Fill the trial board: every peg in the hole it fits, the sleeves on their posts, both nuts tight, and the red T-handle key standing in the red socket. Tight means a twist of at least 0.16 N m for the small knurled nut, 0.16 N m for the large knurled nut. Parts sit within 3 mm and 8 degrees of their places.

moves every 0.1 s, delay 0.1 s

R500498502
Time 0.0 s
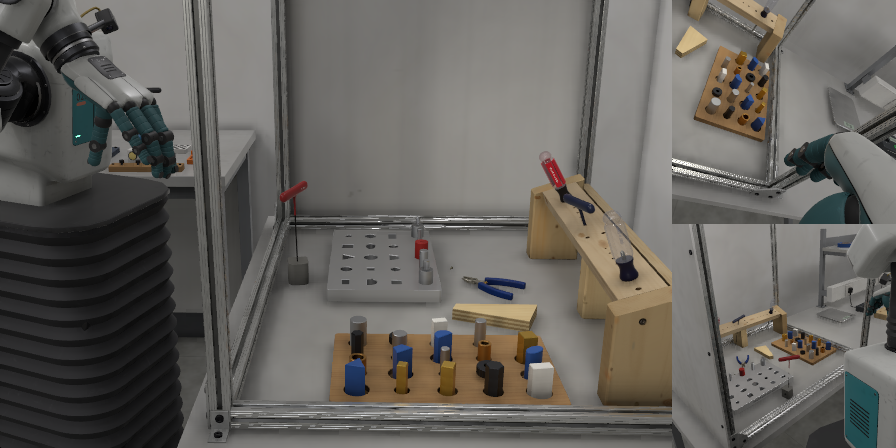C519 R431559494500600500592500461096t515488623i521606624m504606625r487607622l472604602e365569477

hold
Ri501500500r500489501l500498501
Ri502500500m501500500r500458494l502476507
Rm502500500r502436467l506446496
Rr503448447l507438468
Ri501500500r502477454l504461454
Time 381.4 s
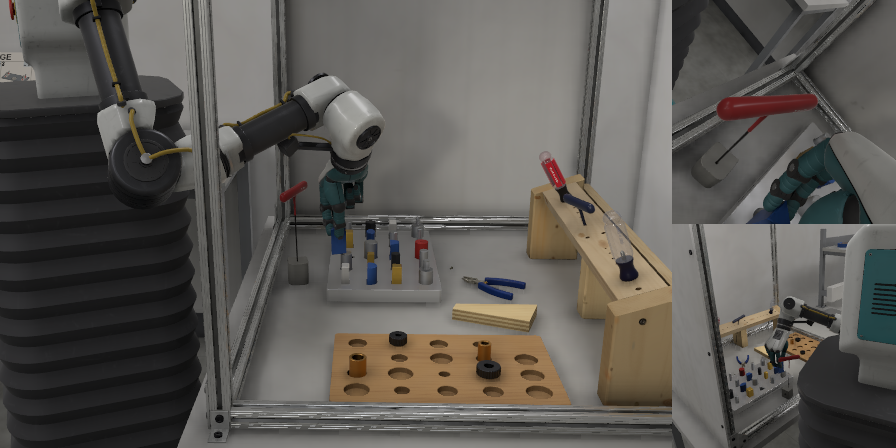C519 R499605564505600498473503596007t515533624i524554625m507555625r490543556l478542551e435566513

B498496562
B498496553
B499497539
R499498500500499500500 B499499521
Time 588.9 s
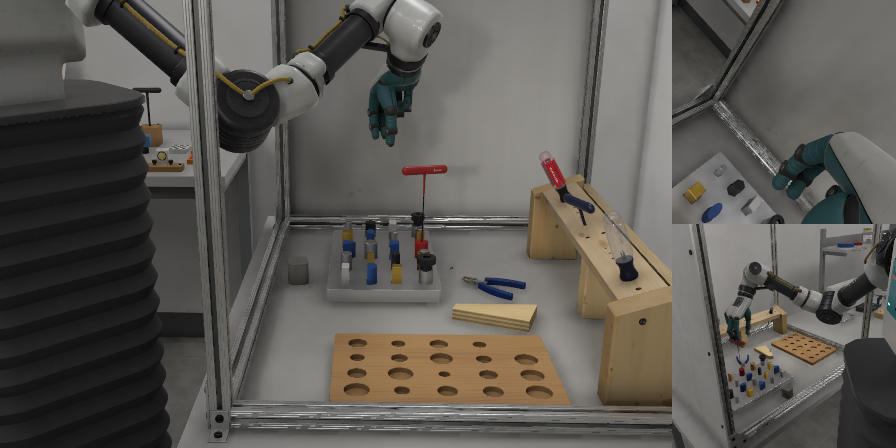C519 R516571586500600500478500598044t515517625i524576626m506577625r490540566l479539559e462550523

R463503509
R461505509
R457507510
R456507510
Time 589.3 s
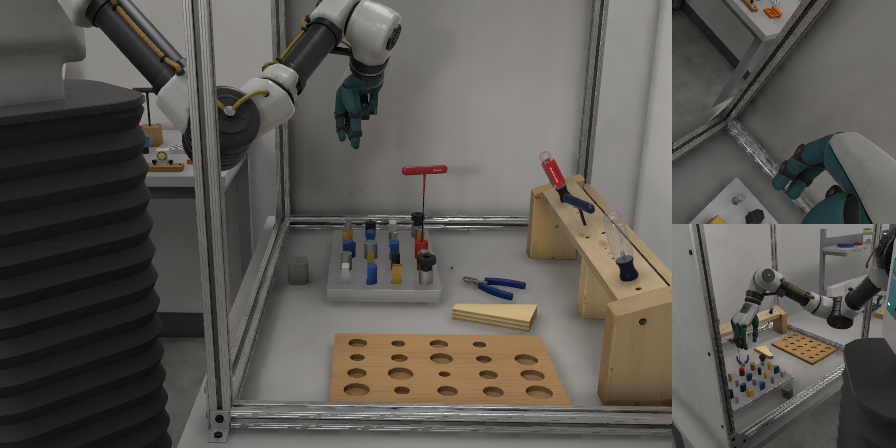C519 R500573590500600500478500598044t515517625i524576626m506577625r490540566l479539559e454555518

R460506509
R466504508
R475502506
R482501504
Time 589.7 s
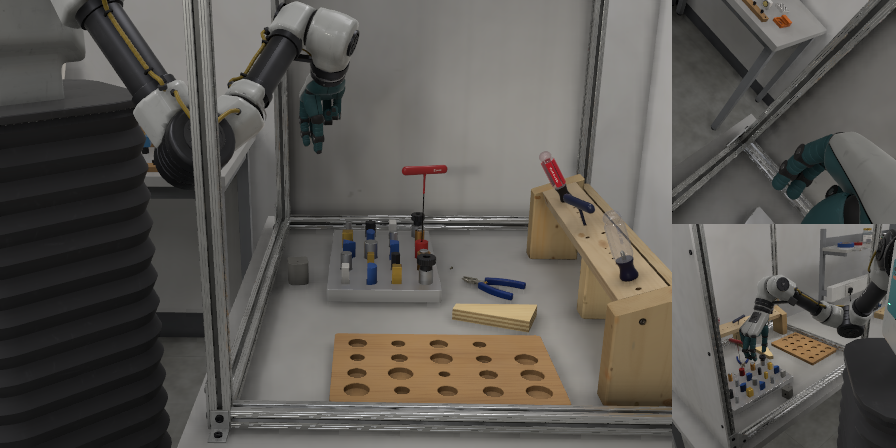C519 R486576593500600500478500598044t515517625i524576626m506577625r490540566l479539559e446561518

R490501502
hold
R499499501
hold
hold
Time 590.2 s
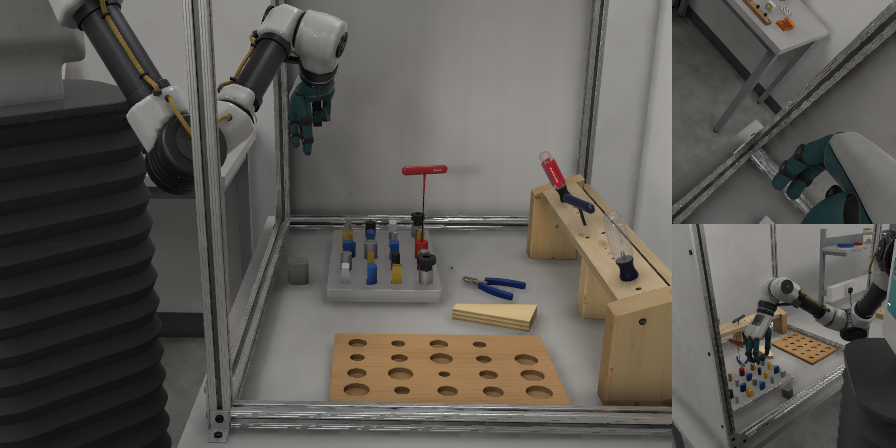C519 R484576594500600500478500598044t515517625i524576626m506577625r490540566l479539559e444562518

hold
R500499502
R500500502
hold
hold
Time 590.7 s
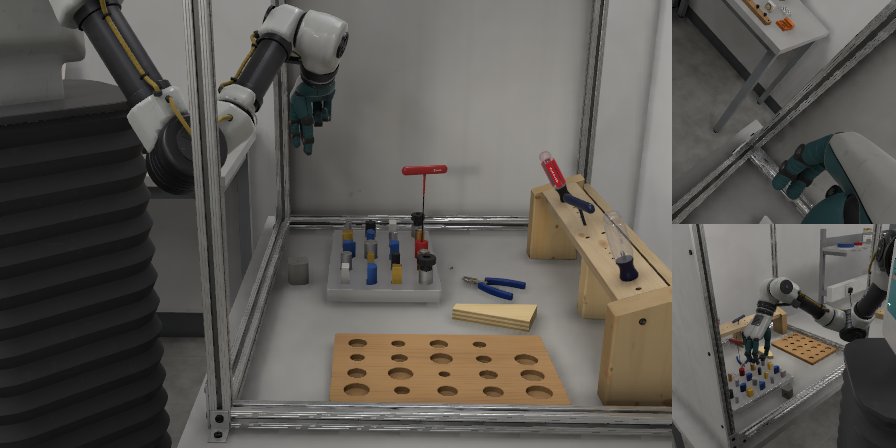C519 R484576594500600500478500598044t515517625i524576626m506577625r490540566l479539559e444563519

hold
hold
hold
hold
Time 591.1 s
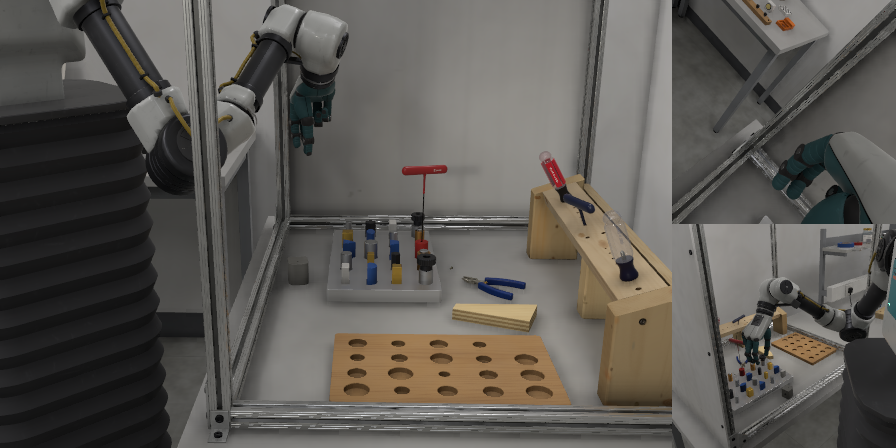C519 R484577594500600500478500598044t515517625i524576626m506577625r490540566l479539559e444563519

hold
hold
hold
hold
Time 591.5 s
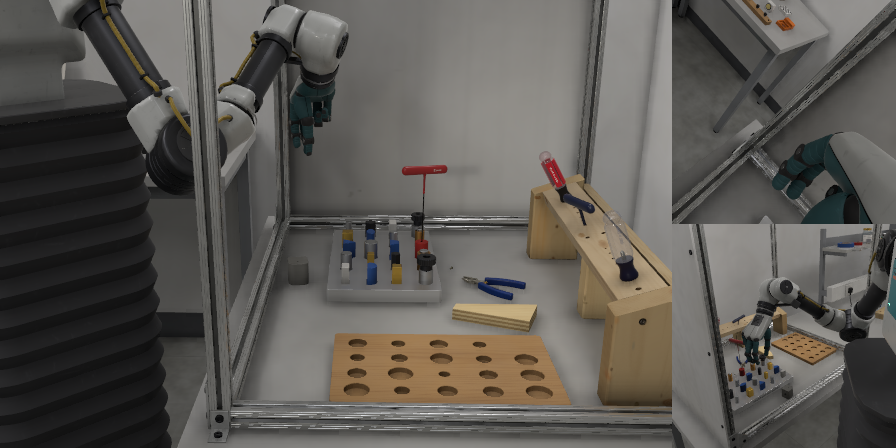C519 R484577594500600500478500598044t515517625i524576626m506577625r490540566l479539559e444563519

done
